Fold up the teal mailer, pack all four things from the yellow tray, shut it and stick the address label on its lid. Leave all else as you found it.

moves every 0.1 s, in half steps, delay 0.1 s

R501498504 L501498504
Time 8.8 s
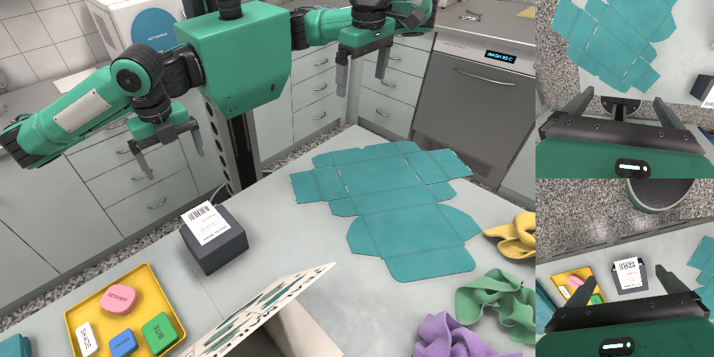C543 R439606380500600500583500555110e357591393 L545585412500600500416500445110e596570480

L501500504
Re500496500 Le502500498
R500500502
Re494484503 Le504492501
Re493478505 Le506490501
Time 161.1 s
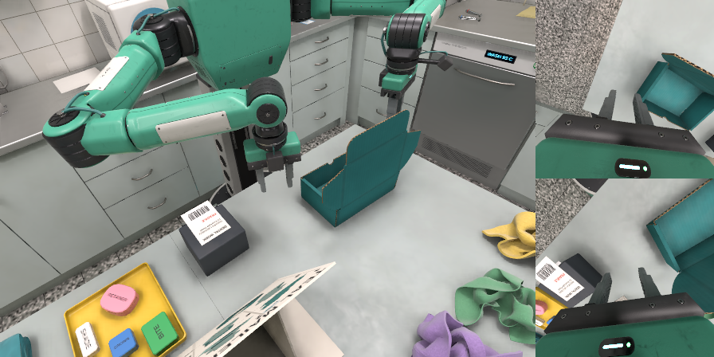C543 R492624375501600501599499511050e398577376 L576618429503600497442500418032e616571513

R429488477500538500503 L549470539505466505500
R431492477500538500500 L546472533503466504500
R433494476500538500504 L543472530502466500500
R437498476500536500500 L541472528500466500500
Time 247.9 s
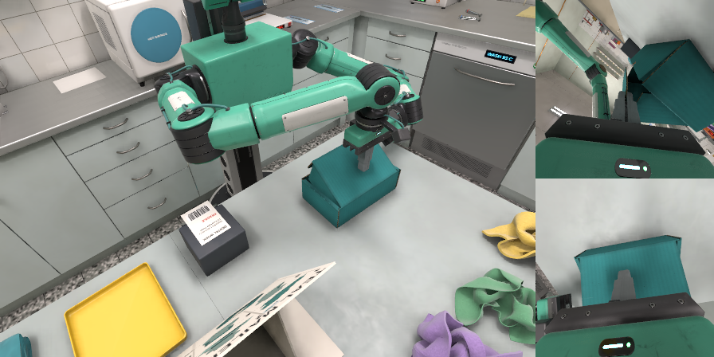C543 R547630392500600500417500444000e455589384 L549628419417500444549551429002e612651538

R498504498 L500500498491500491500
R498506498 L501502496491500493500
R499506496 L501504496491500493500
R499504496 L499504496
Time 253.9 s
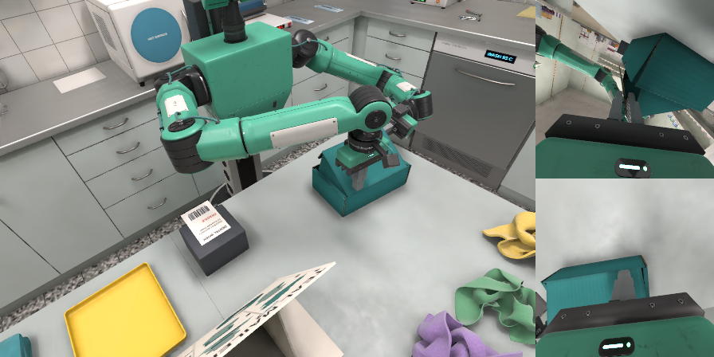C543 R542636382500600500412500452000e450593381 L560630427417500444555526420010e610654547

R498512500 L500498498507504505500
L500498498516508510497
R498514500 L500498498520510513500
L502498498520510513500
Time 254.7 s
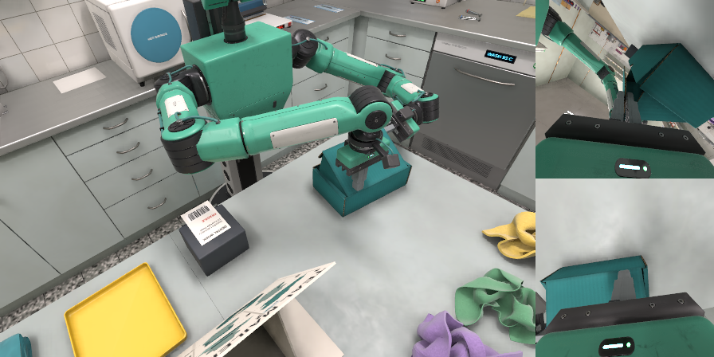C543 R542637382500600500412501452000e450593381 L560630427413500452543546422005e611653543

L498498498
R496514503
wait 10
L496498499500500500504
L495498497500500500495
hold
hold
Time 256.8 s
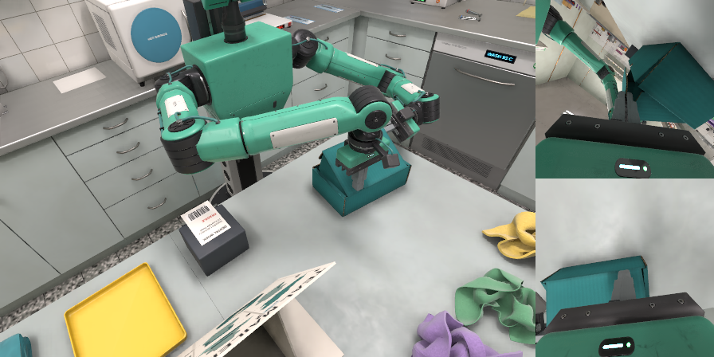C543 R542637382500600500412501452000e450593381 L560630426412500452542547423002e611653543

R499516496 L499502496493500495500
R499516496 L499502496493500495500
R499516496 L499504494491500495500
R499516496 L499506494491498495500
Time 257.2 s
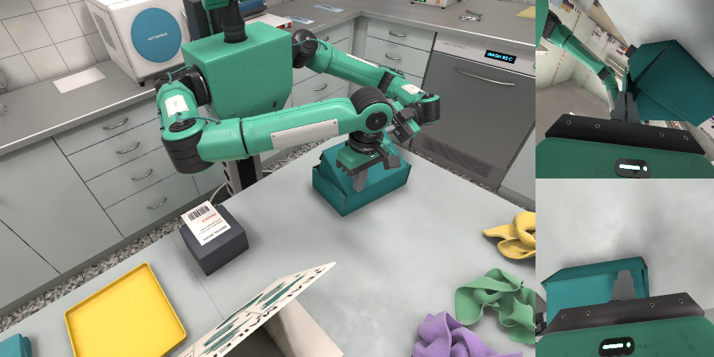C543 R543637382500600500412501452000e450593381 L560630426412500452543543420002e611654542

R499514496 L499506494493498497500
R499514496 L499504494495498497500
L499504494
hold
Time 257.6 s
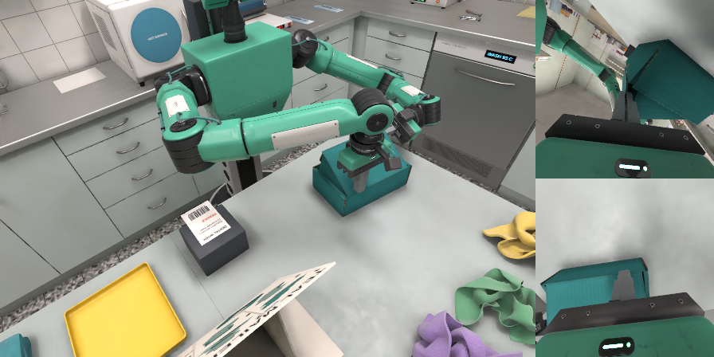C543 R543637381500600500412500452000e450594381 L561631426412500453544537418002e610655541

R498512498
hold
hold
R498512500 L498504498
L498506500498498498500
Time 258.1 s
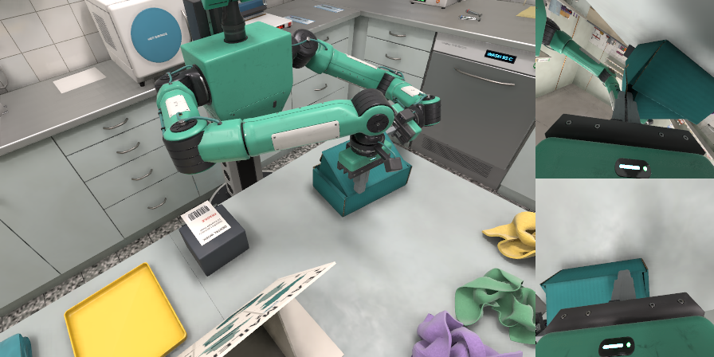C543 R543638381500600500412500452000e450594381 L561631426412500453544537418002e610655541

R496514503 L498508500493498497500
L498508502493498495500
L498508502493498497500
R496514503 L498508502495498497500
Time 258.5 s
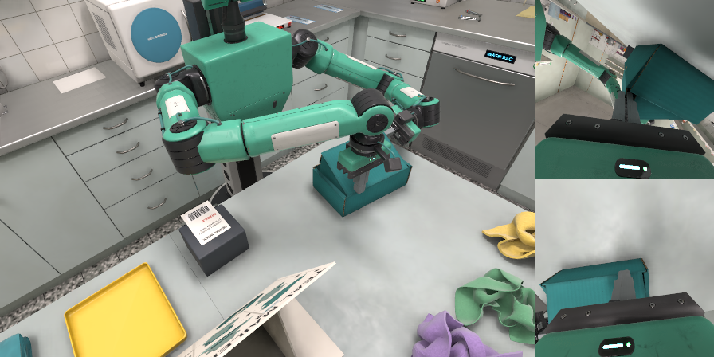C543 R543638381501600500412501452000e450594381 L561633426412500452545532417002e610656542

L498506502
L500504500498498498500
L500502500
hold
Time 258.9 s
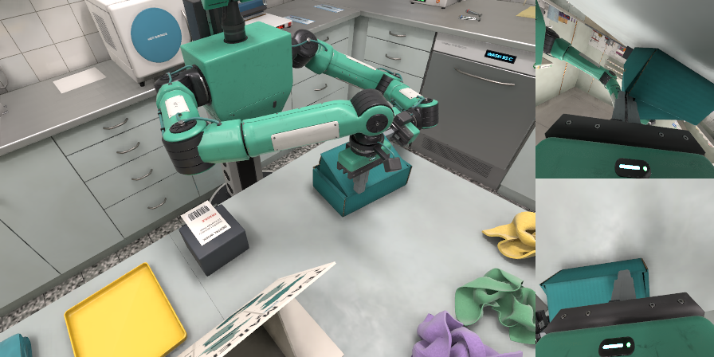C543 R543638381501600500412501452000e450594381 L560634426412500452546530416002e609657543

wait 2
L498500500
L498502500498500498500
hold
R498498500500500500500 L498498500500500500500
hold
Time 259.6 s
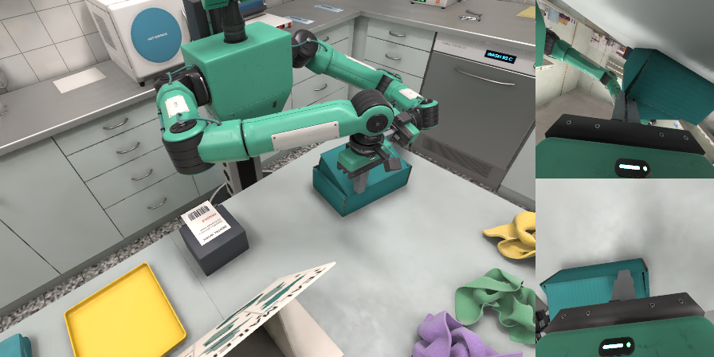C543 R543638381500600500412501452000e450594381 L560634426412500452546529416002e609657543

hold
hold
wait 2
R496504501 L498498500500498498500
R496508503
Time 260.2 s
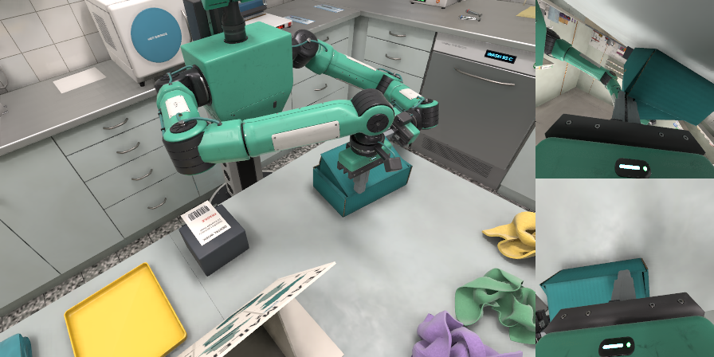C543 R543638381500600500412500452000e450593381 L561634426412500452545529416002e609657543

R496512503
R496514503 L498500500500500498515
L496500503500500498507
R496516503 L497500505
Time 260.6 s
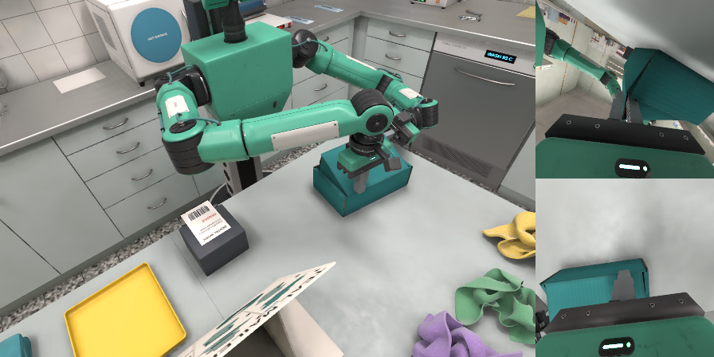C543 R543638381501600500412501452000e450594381 L560634427412500452546529416016e609657543

R496516501 L494498503
L496498503500500500500
hold
hold
hold
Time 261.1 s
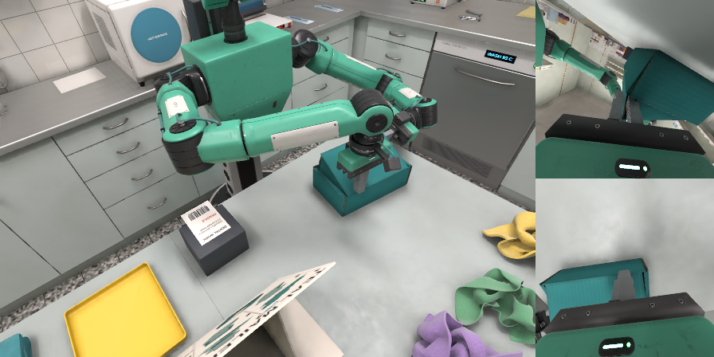C543 R543638381501600500412501452000e450594381 L560634427412500452546529416008e609657544

L500498500
hold
L502500502
L507500503
L511500506
L513498508
L511498506
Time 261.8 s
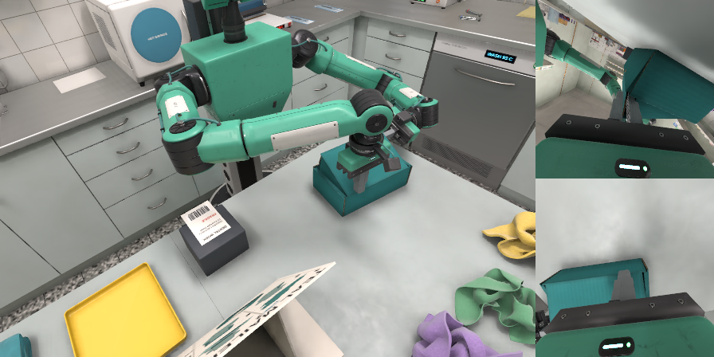C543 R543638381501600500412501452000e450594381 L562634428412500452546529416008e609657544

L511498506
L514498510
L514500510
hold
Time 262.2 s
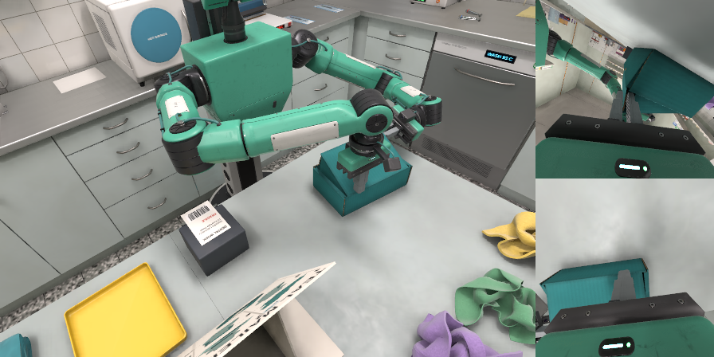C543 R543638381501600500412501452000e450594381 L565634429412500452546529416008e609656546

hold
hold
hold
L510492500506496497492
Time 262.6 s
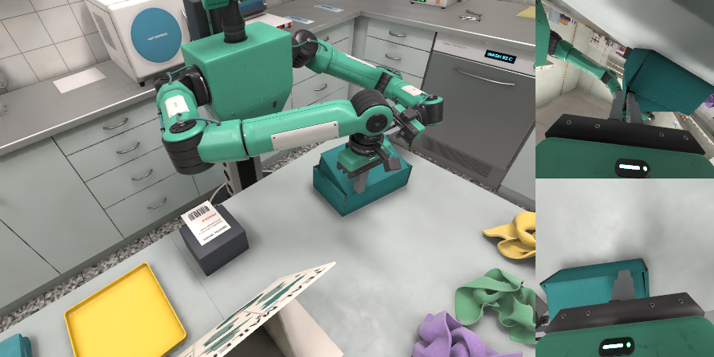C543 R543638381501600500412501452000e450594381 L566634430412500452546529416008e609656547

L522484500513492494500
L524478500521486491500
L520478497524482488500
L511476494528482485500
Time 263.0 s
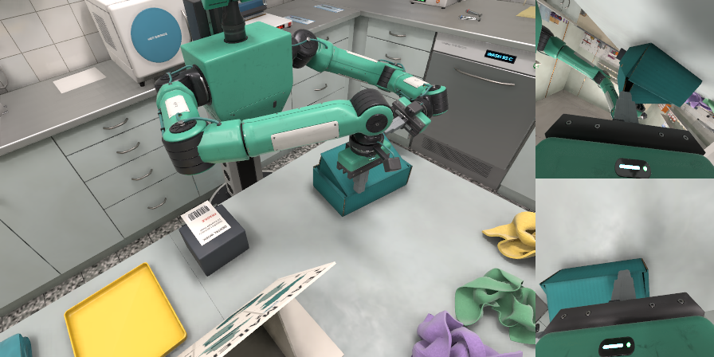C543 R543638381501600500412501452000e450594381 L570631430417510446554535423000e612650549

L503478493530482485500
L499478494528482487500
L499478494528482487500
L499482494528482485500
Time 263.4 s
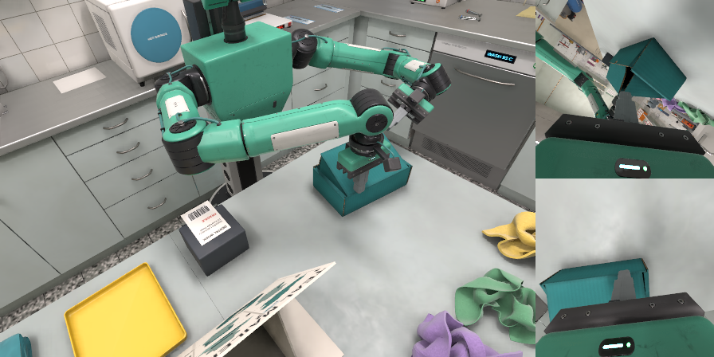C543 R543638381501600500412501452000e450594381 L571627429426530440567544440000e616638551

L499484494528482485500
L499488494528482487500
L497490494528482487500
L495492495528482485500
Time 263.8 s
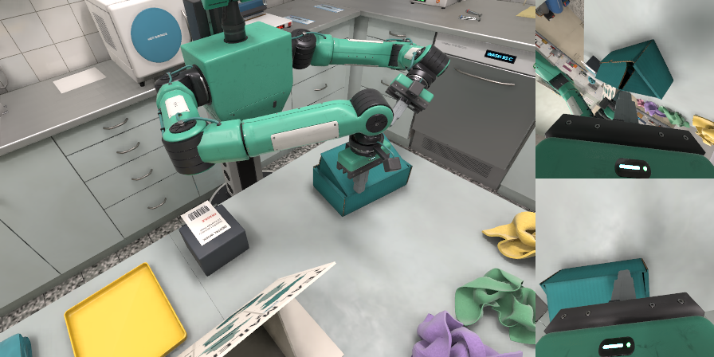C543 R543638381501600500412501452000e450594381 L571624427439550439578547460000e619628548

L497494494528480485500
L496496490528480485500
L494496489530482487500
L492496487528482487500
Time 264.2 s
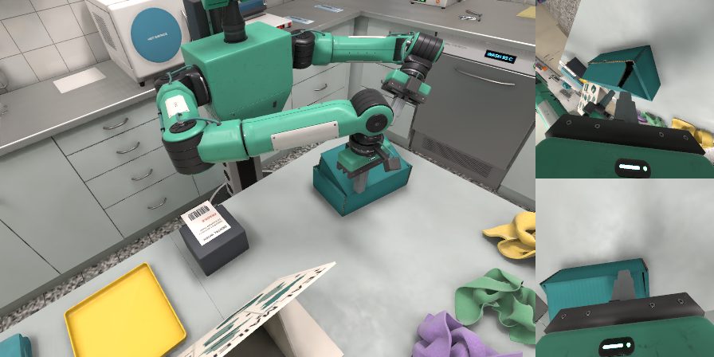C543 R543638381501600500412501452000e450594381 L571623426453569444588545482000e620620541

L490496485528482485500
L489498483528482485500
L487498482528482485500
L487498484528482485500
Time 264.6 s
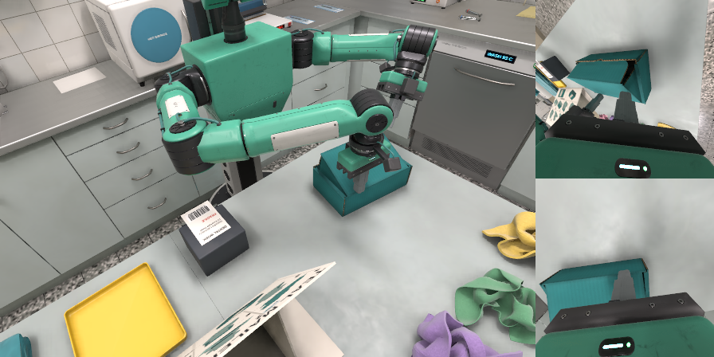C543 R543638381501600500412501452000e450594381 L569622423468583455593537503000e620612529

L487498484528482485500
L488502486528482487500e482458436
L488504486528482487500
L486506486528482485500
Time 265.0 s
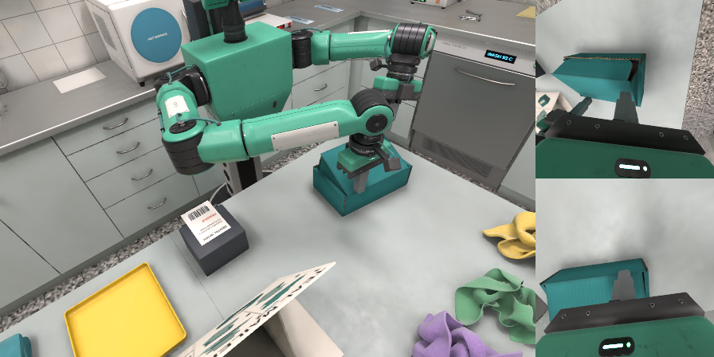C543 R543638381501600500412501452000e450594381 L567623419482594471594525523000e617604515

L483508484528482485500
L483514484528482485500
L483516484528482487500
L486516486523484490500e471478448
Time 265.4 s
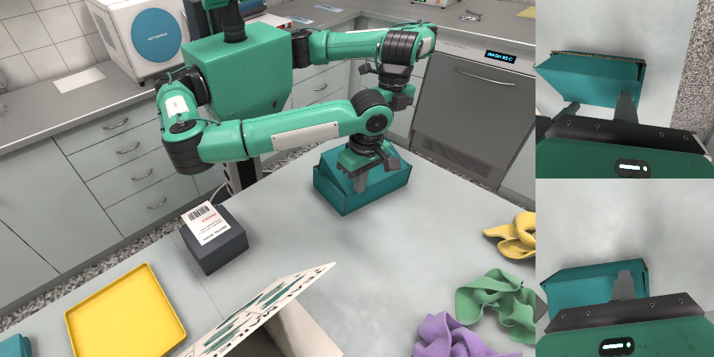C543 R543638381501600500412501452000e450594381 L564625416495599490592508539000e611597501

L488510490515490492500e479476467
L493504497507496495500
hold
hold
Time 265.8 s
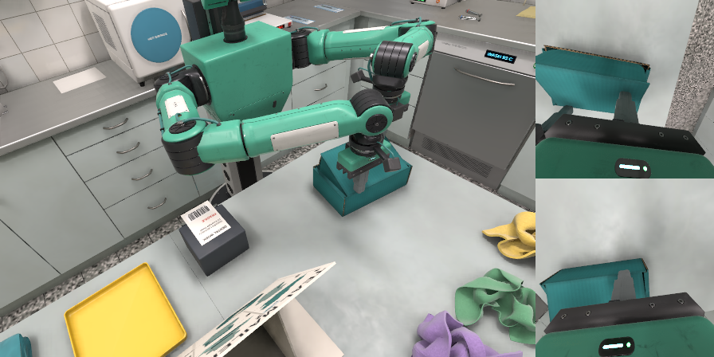C543 R543638381501600500412501452000e450594381 L562627414500600500589500545000e606593494

L498498500500500500500
L498500500
L498506500
L498514500
L496518503
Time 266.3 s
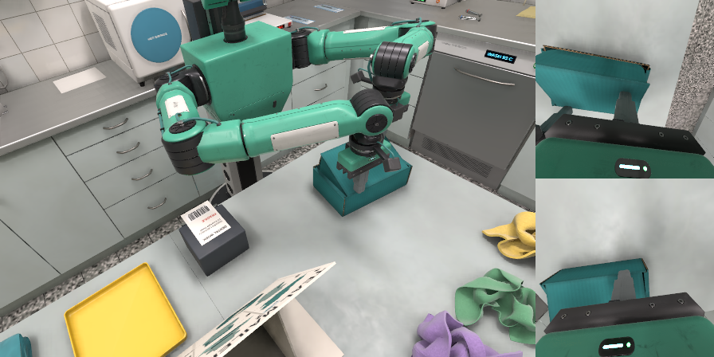C543 R543638381501600500412501452000e450594381 L562628415500600500589500545000e606593494

L497520505
L497520505
R498514498 L496516503
L496516503
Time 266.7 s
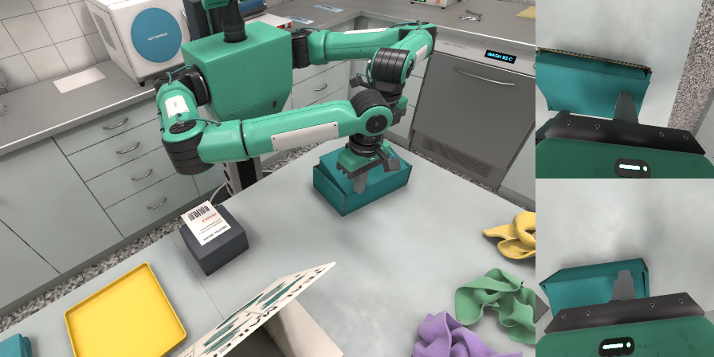C543 R543638381501600501412501452000e450594381 L562632415500600500589500545000e607595494

R497514496 L499516504
R497514496 L499516504
R497514496 L496514503
L496514501
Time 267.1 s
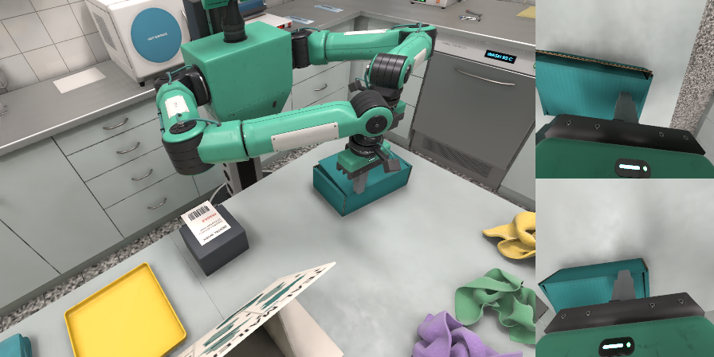C543 R543638381501600501412501452000e450594381 L561635416500600500589500545000e608596495

L498514500
R498514498 L498512498
L498510498
L498506500
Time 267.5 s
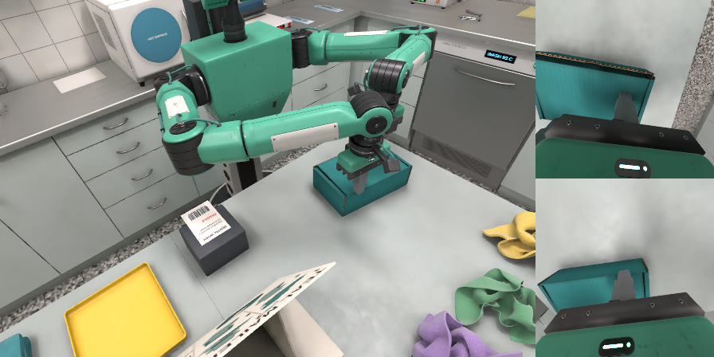C543 R543639381501600501412501452000e450594381 L561638416500600500589500545000e608598495

L498504500
hold
hold
hold
R491496495500500498500 L500490500
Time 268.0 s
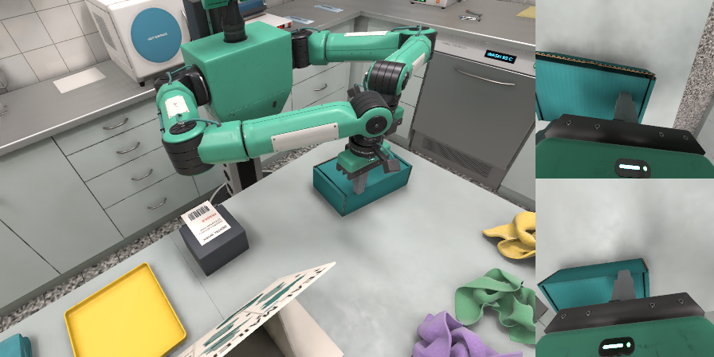C543 R543639382501600501412501452000e450594381 L561638416500600500589500545000e608598495

R483478495499502496500 L501480496
R468456493498504490500 L502468489
R452444491499506484500 L502462486
R435452488500510478500 L503462479
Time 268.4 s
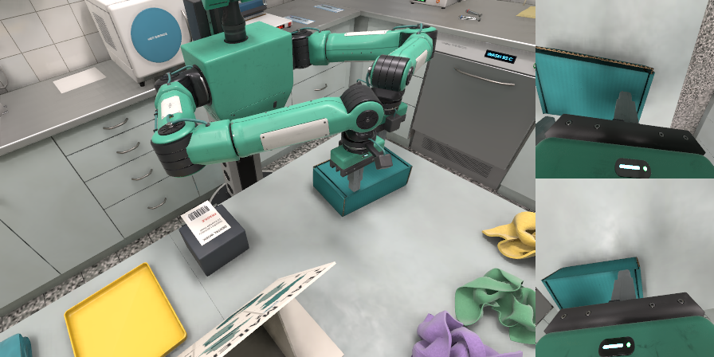C543 R538633380506600500411505454000e445592379 L562634414500600500589500545000e607596494

R423466488502512475500 L505466471
R419478489502510475500 L505472467
R418482491502510477526 L506476465
R418484493503510479500 L508480464
